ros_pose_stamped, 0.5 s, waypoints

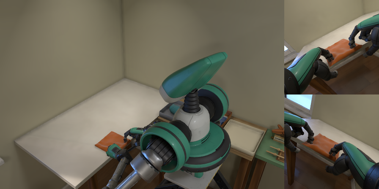R 443 -60 11, 28 31 -91, 94 11 33, 42, tips 15 18 125, 24 75 126, 6 75 125, -10 40 66, -22 39 60. L 442 62 8, 29 -31 -91, -94 10 -33, 41, tips 15 -19 125, 24 -75 125, 7 -75 125, -10 -40 66, -21 -39 60. Base. Camera -338 833 1072, 52 -68 -51, -80 -61 0
right_pose: {position: {x: 0.4434, y: -0.0604, z: 0.0108}, orientation: {x: 0.633, y: 0.744, z: 0.215, w: 0.007}}
right_gripper: {position: 0.0417}
right_thumb: {thumb_x: 0.0151, thumb_y: 0.0182, thumb_z: 0.1246}
right_index: {index_x: 0.0238, index_y: 0.0748, index_z: 0.1259}
right_middle: {middle_x: 0.0065, middle_y: 0.0751, middle_z: 0.1255}
right_ring: {ring_x: -0.0099, ring_y: 0.0404, ring_z: 0.0659}
right_little: {little_x: -0.0217, little_y: 0.0392, little_z: 0.0601}
left_pose: {position: {x: 0.4420, y: 0.0620, z: 0.0084}, orientation: {x: -0.635, y: 0.742, z: -0.216, w: 0.011}}
left_gripper: {position: 0.0411}
left_thumb: {thumb_x: 0.0152, thumb_y: -0.0190, thumb_z: 0.1247}
left_index: {index_x: 0.0237, index_y: -0.0749, index_z: 0.1254}
left_middle: {middle_x: 0.0067, middle_y: -0.0752, middle_z: 0.1253}
left_ring: {ring_x: -0.0099, ring_y: -0.0400, ring_z: 0.0659}
left_little: {little_x: -0.0215, little_y: -0.0392, little_z: 0.0597}
base: {forward: 0.0000, left: 0.0000, turn_left: 0.000}

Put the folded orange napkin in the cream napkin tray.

right_pose: {position: {x: 0.4494, y: -0.0606, z: 0.0097}, orientation: {x: 0.633, y: 0.744, z: 0.214, w: 0.006}}
right_gripper: {position: 0.0413}
right_thumb: {thumb_x: 0.0153, thumb_y: 0.0186, thumb_z: 0.1239}
right_middle: {middle_x: 0.0065, middle_y: 0.0752, middle_z: 0.1254}
right_little: {little_x: -0.0215, little_y: 0.0392, little_z: 0.0602}
left_pose: {position: {x: 0.4421, y: 0.0620, z: 0.0084}, orientation: {x: -0.635, y: 0.742, z: -0.215, w: 0.010}}
left_gripper: {position: 0.0410}
left_thumb: {thumb_x: 0.0153, thumb_y: -0.0188, thumb_z: 0.1247}
left_index: {index_x: 0.0235, index_y: -0.0755, index_z: 0.1261}
left_middle: {middle_x: 0.0064, middle_y: -0.0752, middle_z: 0.1258}
left_ring: {ring_x: -0.0100, ring_y: -0.0400, ring_z: 0.0660}
left_little: {little_x: -0.0214, little_y: -0.0392, little_z: 0.0598}
base: {forward: -0.0001, left: 0.0000, turn_left: 0.000}
